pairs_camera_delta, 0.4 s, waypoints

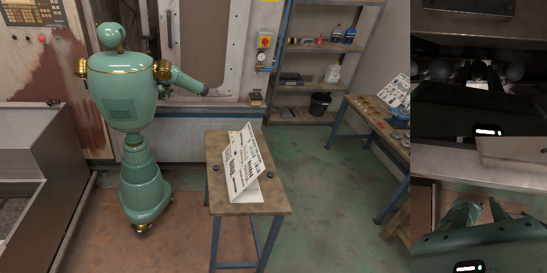R -312 -310 1965, -17 55 82, 92 -21 33, 46. L -471 -443 2145, 2 53 85, 99 11 -9, 37. Base. Camera 1991, 3 -80 -61

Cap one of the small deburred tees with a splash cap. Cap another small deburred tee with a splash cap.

R: position x=-1 y=+0 z=+0 rotation rx=-0.3 ry=+0.6 rz=+0.3 | L: position x=+0 y=+1 z=+1 rotation rx=+0.1 ry=+0.4 rz=+0.2 grip=+15 | base forward=+0 left=+0 turn_left=+0.0
